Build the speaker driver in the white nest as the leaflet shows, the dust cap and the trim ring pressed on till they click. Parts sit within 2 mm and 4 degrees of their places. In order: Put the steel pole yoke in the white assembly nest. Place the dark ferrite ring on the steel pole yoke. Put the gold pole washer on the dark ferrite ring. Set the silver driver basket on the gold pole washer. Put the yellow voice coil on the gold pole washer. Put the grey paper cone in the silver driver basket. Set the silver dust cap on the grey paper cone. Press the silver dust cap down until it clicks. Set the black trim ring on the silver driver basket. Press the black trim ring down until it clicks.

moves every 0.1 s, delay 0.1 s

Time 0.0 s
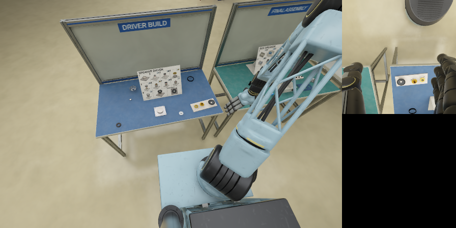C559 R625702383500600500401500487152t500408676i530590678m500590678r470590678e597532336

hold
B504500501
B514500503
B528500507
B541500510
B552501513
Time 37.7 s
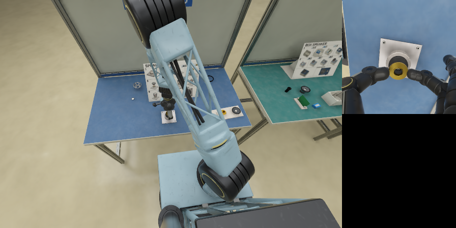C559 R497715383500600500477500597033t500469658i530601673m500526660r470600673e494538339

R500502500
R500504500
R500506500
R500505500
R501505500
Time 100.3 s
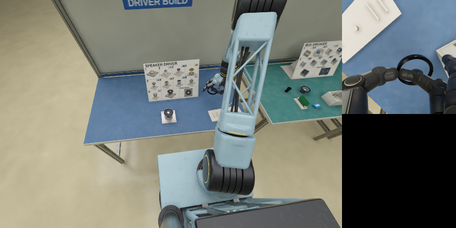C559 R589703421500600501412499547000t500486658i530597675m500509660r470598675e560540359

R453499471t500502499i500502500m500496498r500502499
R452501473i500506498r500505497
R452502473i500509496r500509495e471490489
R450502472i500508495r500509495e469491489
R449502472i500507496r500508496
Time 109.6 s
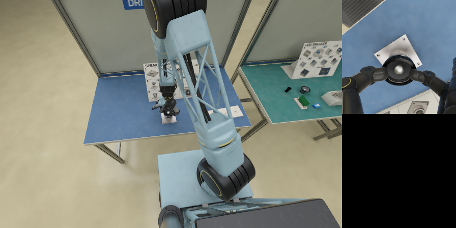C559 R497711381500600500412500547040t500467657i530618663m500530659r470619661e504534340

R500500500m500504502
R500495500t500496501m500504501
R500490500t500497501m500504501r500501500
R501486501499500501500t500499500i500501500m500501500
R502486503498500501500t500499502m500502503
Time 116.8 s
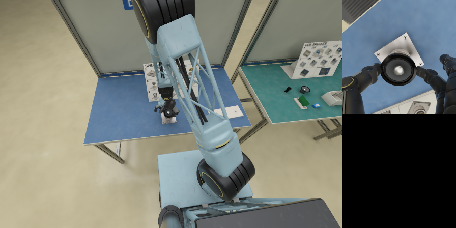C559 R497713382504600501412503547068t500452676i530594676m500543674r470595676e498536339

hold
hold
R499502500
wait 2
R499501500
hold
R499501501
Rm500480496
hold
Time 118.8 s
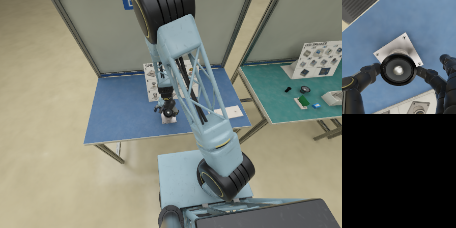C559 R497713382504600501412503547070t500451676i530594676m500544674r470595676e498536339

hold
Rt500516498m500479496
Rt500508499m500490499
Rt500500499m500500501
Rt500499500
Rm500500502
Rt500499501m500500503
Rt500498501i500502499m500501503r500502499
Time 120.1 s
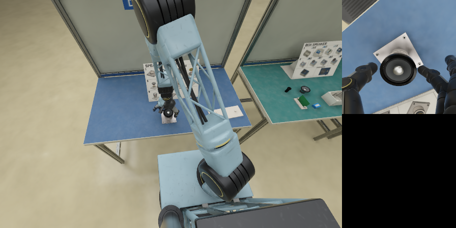C559 R497713382504600501412503547094t500438677i530606670m500555678r470607670e498536339

R500493499i500511492r500512491
R500483499t500500499i500509493r500508493
R500473500t500501500r500504496
R500464501t500502500r500502498
R501458500t500502500r500503497
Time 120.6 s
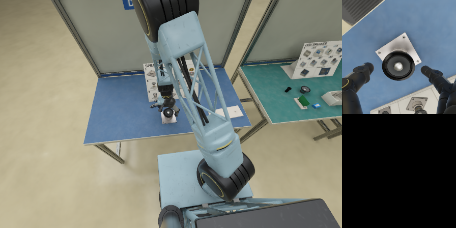C559 R497706382504600501412503547104t500432676i530624658m500560678r470621660e500531334

R501457500t500503500r500503497
R500460500t500503500r500505496
R500469500t500504500
R500478500r500505496
R500488499r500504496
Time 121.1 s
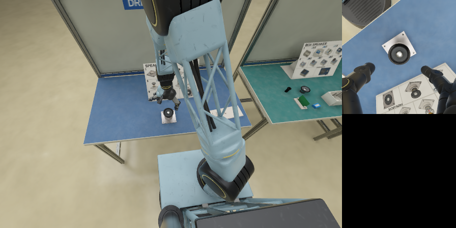C559 R497686382503600502412502547101t500435676i530625657m500560678r470621660e506520319

R500495500r500502498
hold
hold
hold
hold
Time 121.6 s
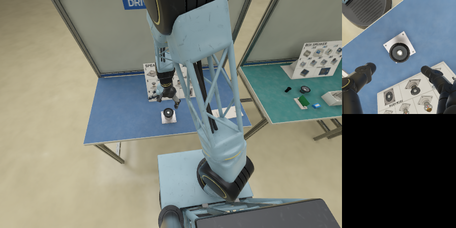C559 R497683382504600501412503547099t500437676i530625657m500560678r470625657e507518317

hold
hold
hold
hold
hold
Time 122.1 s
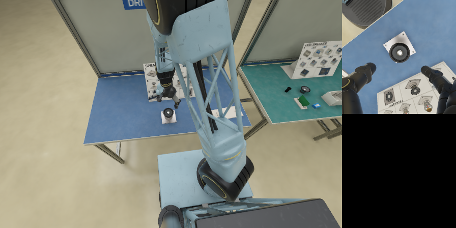C559 R497683382504600501412503547099t500437676i530625657m500560678r470625657e507518317

hold
hold
hold
hold
hold
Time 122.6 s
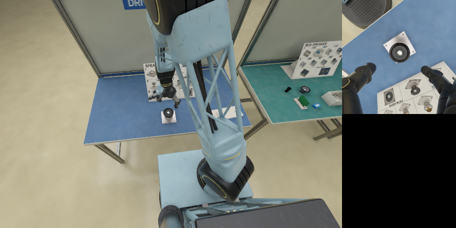C559 R497683382504600501412503547099t500437676i530625657m500560678r470625657e507518317

done
